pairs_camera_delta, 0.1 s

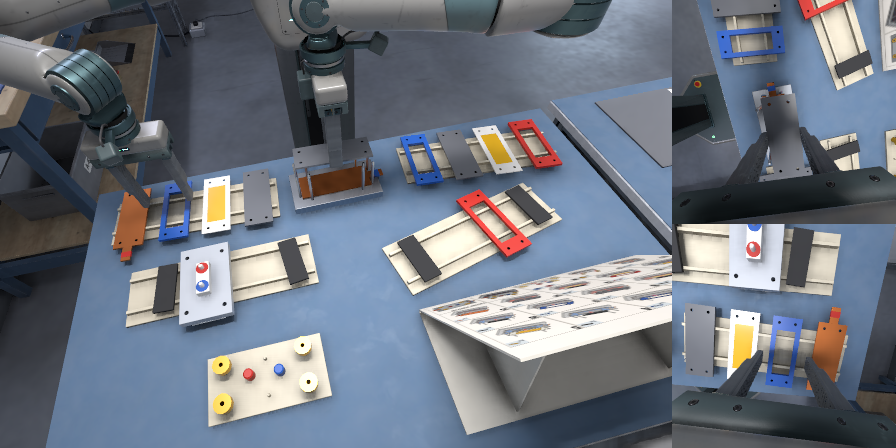R -345 -56 720, 5 57 82, -98 17 -5, 76. L -6 -143 682, 7 62 78, 17 76 -62, 57. Base. Camera 603, -5 -57 -82

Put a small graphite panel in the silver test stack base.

R: position x=+0 y=+0 z=+0 | L: position x=-7 y=+2 z=+9 rotation rx=+0.2 ry=-1.8 rz=-1.9 grip=-10 | base forward=+0 left=+0 turn_left=+0.0
